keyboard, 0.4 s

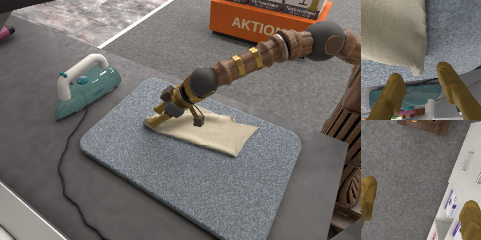R 479 381 898, 0 100 0, -54 0 -84, 100. L -89 538 497, -64 75 17, -26 0 -97, 40. Camera 1532, -2 75 66, 100 3 0

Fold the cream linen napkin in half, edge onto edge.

L> f19 w1
